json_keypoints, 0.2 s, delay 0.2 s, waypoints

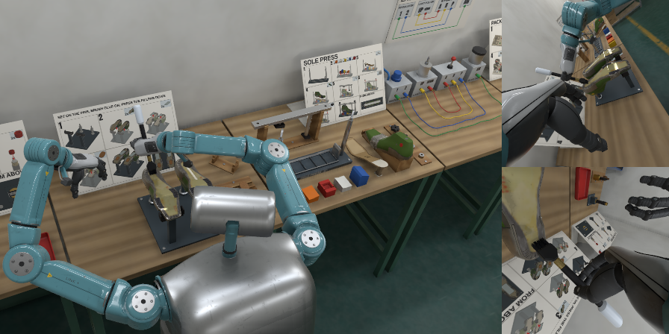R 655 45 273, 86 -19 -48, 12 98 -16, 9, tips 16 33 124, 21 57 125, 4 57 126. L 515 260 292, 0 0 -100, -42 91 0, 85, tips 15 3 125, 21 -97 125, 4 -97 125. Base. Camera -572 400 1433, 60 -38 -70, -45 -89 9
{"right": {"points": [552.3, 67.7, 330.0, 653.4, 31.2, 274.9, 657.0, 59.8, 270.3], "thumb": [15.6, 32.9, 124.3], "index": [21.0, 57.5, 125.1], "middle": [4.2, 56.9, 125.8]}, "left": {"points": [514.8, 259.3, 412.4, 492.6, 307.3, 292.5, 536.7, 211.8, 292.3], "thumb": [15.4, 3.1, 124.6], "index": [20.8, -96.9, 125.4], "middle": [3.6, -97.5, 125.2]}, "base": [0.0, 0.0, 0.000]}

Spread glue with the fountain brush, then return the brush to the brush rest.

{"right": {"points": [551.0, 66.6, 321.3, 653.0, 35.3, 265.5, 655.3, 54.9, 262.4], "thumb": [16.2, 49.0, 119.3], "index": [20.7, 48.2, 121.4], "middle": [4.6, 49.2, 122.1]}, "left": {"points": [514.2, 258.9, 412.4, 492.8, 307.0, 292.4, 536.4, 211.2, 292.4], "thumb": [15.4, 4.0, 124.6], "index": [21.6, -97.5, 125.3], "middle": [3.6, -97.6, 125.0]}, "base": [0.2, -0.4, 0.000]}
